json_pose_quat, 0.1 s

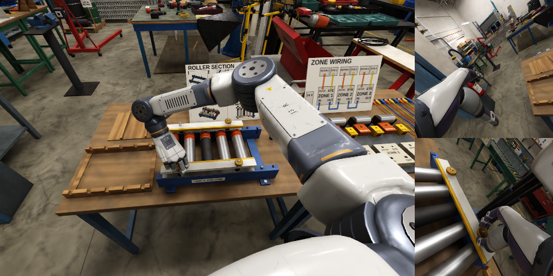R 492 -112 132, 0 0 -100, -98 -22 0, 23, tips 15 29 124, 24 66 125, 6 67 125, -9 40 63, -20 39 57. L 441 395 485, 42 0 -91, -91 0 -42, 96, tips 15 12 123, 21 -106 124, 4 -106 125, -13 -107 122, -28 -104 102. Base. Camera 121 -37 655, 61 -31 -72, -45 -89 0
{"right": {"position": [0.492, -0.112, 0.132], "rotation": [0.001, 0.781, -0.625, 0.000], "gripper": 0.023, "thumb": [0.015, 0.029, 0.124], "index": [0.024, 0.066, 0.125], "middle": [0.006, 0.067, 0.125], "ring": [-0.009, 0.040, 0.063], "little": [-0.020, 0.039, 0.057]}, "left": {"position": [0.441, 0.395, 0.485], "rotation": [0.153, -0.690, 0.691, -0.153], "gripper": 0.096, "thumb": [0.015, 0.012, 0.123], "index": [0.021, -0.106, 0.124], "middle": [0.004, -0.106, 0.125], "ring": [-0.013, -0.107, 0.122], "little": [-0.028, -0.104, 0.102]}, "base": [0.000, 0.000, 0.000]}

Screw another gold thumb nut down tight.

{"right": {"rotation": [0.001, 0.718, -0.696, 0.000], "gripper": 0.008, "thumb": [0.016, 0.039, 0.122], "index": [0.023, 0.060, 0.123], "middle": [0.006, 0.062, 0.124], "ring": [-0.010, 0.040, 0.061], "little": [-0.021, 0.039, 0.055]}, "left": {"position": [0.441, 0.395, 0.484]}}
